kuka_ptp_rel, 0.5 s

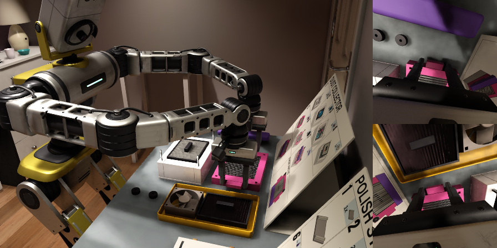R joints 86 7 -91 58 -92 86 -39, 542 -28 832, 0 0 -100, -100 -1 0, 52. L joints 86 31 -90 73 -93 87 134, 539 175 833, 0 0 -100, 100 1 0, 54. Torso joints 325. Base. Camera 710 -734 1351, -35 83 -43, 93 36 -6

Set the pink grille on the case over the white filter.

R: PTP_REL {A1 -1.14, A2 -0.17, A3 -0.52, A4 -0.29, A5 -0.60, A6 -1.16, A7 -0.04}
L: PTP_REL {A1 -1.03, A2 -0.17, A3 -0.35, A4 -0.59, A5 -0.59, A6 -1.14, A7 -0.34}
L: GRIP(51.6)
